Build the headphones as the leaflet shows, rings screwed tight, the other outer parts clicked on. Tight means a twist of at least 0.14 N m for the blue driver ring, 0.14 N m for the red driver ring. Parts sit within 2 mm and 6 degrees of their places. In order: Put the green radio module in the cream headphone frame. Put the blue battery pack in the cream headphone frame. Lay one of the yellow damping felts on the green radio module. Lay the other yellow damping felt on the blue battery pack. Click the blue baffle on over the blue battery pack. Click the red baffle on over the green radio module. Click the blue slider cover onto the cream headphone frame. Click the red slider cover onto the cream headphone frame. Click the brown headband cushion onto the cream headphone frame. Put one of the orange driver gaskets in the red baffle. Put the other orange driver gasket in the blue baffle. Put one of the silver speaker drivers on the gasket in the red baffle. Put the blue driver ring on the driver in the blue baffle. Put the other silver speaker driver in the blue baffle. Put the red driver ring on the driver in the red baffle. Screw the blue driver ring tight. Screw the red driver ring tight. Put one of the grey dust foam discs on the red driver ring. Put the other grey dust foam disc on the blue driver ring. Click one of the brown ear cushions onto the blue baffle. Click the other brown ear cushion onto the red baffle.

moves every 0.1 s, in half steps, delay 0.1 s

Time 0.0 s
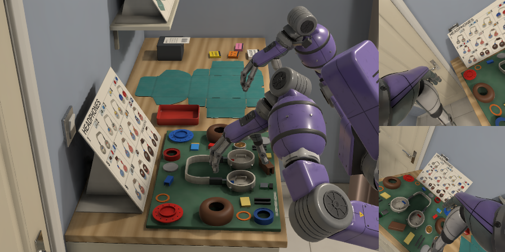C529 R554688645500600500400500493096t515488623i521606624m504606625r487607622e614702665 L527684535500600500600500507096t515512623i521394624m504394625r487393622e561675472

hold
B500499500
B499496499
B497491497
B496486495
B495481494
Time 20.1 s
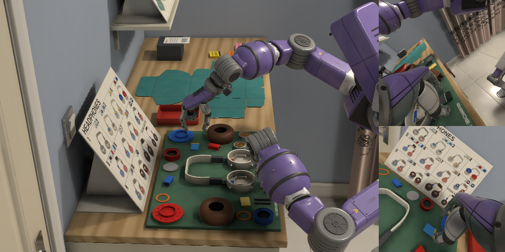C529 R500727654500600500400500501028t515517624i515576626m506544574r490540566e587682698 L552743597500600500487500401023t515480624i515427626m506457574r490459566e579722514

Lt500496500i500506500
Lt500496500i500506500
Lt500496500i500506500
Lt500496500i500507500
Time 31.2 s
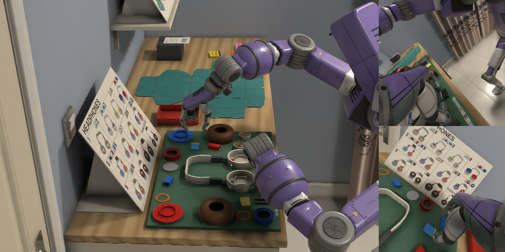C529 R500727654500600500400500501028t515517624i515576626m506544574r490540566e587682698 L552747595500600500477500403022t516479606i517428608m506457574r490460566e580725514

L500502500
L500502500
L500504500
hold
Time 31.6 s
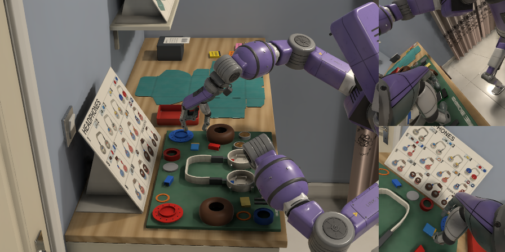C529 R500727654500600500400500501028t515517624i515576626m506544574r490540566e587682698 L552747595500600500477500403022t516479606i517428608m506457574r490460566e580725514

L500504500
hold
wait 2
Lt501495500i500504501
hold
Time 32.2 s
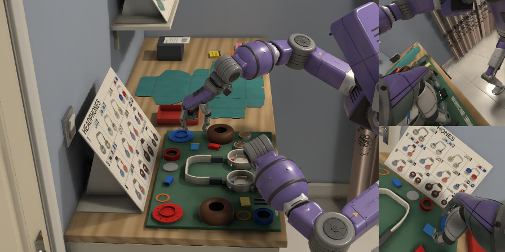C529 R500727654500600500400500501028t515517624i515576626m506544574r490540566e587682698 L552748595500600501477501403021t516478606i517428607m506457574r490460566e580725514

hold
L499504498i500505500
Lt500499500i500505500
L499502498t500499500i501505500
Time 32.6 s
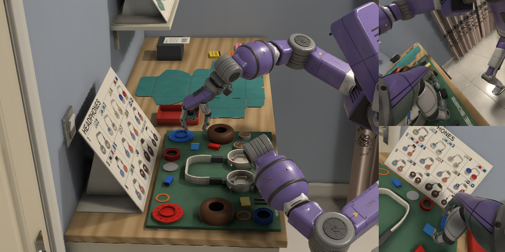C529 R500727654500600500400500501028t515517624i515576626m506544574r490540566e587682698 L552748595500600501477501403015t517474606i517431608m506457574r490460566e580725514

Lt500498500i500505500
Lt500497500i500502500
Lt500500499m500500499r500500499
Lt500498499i500503499m500500497r500500497
hold
Lt501497499i501504499m500500497r500500497
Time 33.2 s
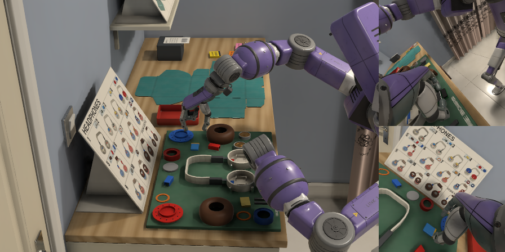C529 R500727654500600500400500501028t515517624i515576626m506544574r490540566e587682698 L552748595500600501477501403012t517473606i517434608m506457573r490460565e580725514

Lt501497499i501504499m500500497r500500497
L500498500m500500497
L500494500t500497499m500500497r500500497
L500488500m500500497r500500497
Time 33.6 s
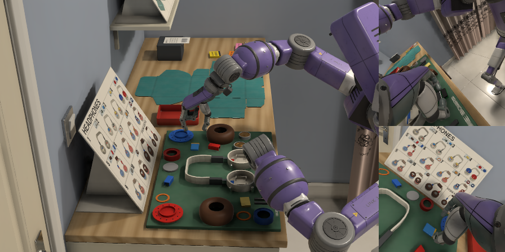C529 R500727654500600500400500501028t515517624i515576626m506544574r490540566e587682698 L552747595500600500477500403011t518472606i518435608m506457569r490460561e580725514

L500482500
L500484500m500500497r500499498
hold
hold
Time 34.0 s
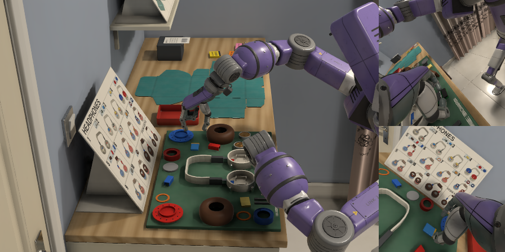C529 R500727654500600500400500501028t515517624i515576626m506544574r490540566e587682698 L552744595500600501477500403011t518472606i518435608m506456566r490459558e579724515

hold
L500490500500498500500
L501480502500496500500
L501472502500494500500
L499470503500494500500
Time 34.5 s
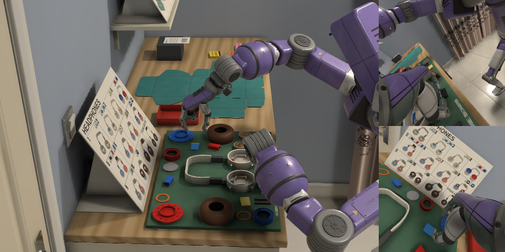C529 R500727654500600500400500501028t515517624i515576626m506544574r490540566e587682698 L552742595500600500478500402011t518472606i518435608m506456565r490459558e579723515

L496472506500490500500
L495478510500486500500
L496488512500482500500
L494494513500482500500
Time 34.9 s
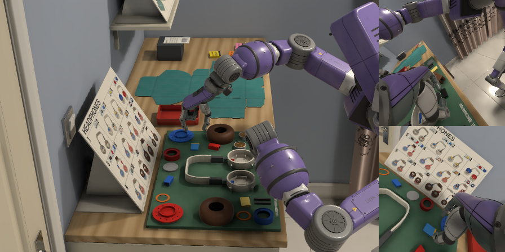C529 R500727654500600500400500501028t515517624i515576626m506544574r490540566e587682698 L551737596500600500485500401011t518472606i518435608m506456565r490459558e578720515

L492500513500480500500
L492500515500478500500
L491500518500476500500
L491500518500476500500
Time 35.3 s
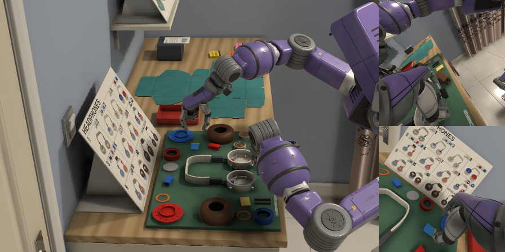C529 R500727654500600500400500501028t515517624i515576626m506544574r490540566e587682698 L550736599500600500500500400011t518472606i518435608m506456565r490459558e577720516

L492500520500474500500
L492500520500474500500
L492500520501474502500
L492500520501472502500e496488506
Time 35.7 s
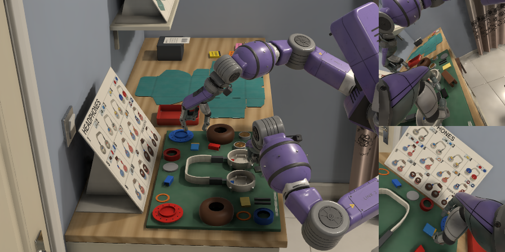C529 R500727654500600500400500501028t515517624i515576626m506544574r490540566e587682698 L548736603500600500518500402011t518472606i518435608m506456565r490459558e576719517

L492500520500470500500
L490500520500472500500
L490502520500472500500
L488498521500470500500
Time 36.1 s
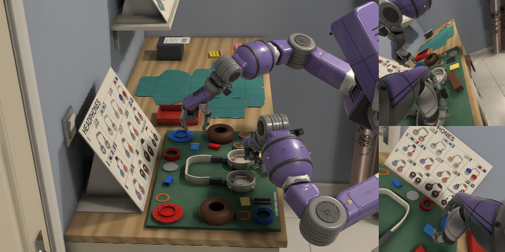C529 R500727654500600500400500501028t515517624i515576626m506544574r490540566e587682698 L546737607500600500538500407011t518472606i518435608m506456565r490459558e575717519

L491498522501470502500
L491500522501470502500
L491500522500470500500
L489500523500470500500
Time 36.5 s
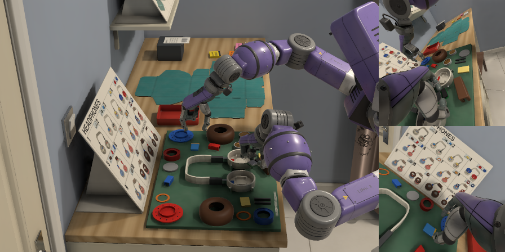C529 R500727654500600500400500501028t515517624i515576626m506544574r490540566e587682698 L544736612500600500557500418011t518472606i518435608m506456565r490459558e572716523

L489500523500470500500
L491500522500470500500
L490500520500470500500
L490500520501472502500e487486530
